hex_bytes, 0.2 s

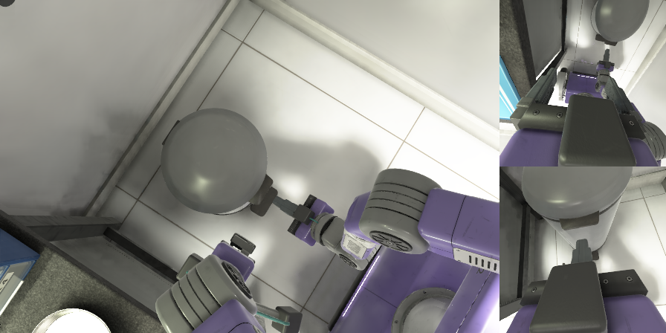R 72 1066 38, -65 64 41, 54 0 84, 0. L -39 649 -77, 0 100 0, 54 0 84, 94. Camera 1413, 0 99 12, 100 0 0

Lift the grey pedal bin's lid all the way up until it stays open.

8238078DA800800800FFA800800800800800800000
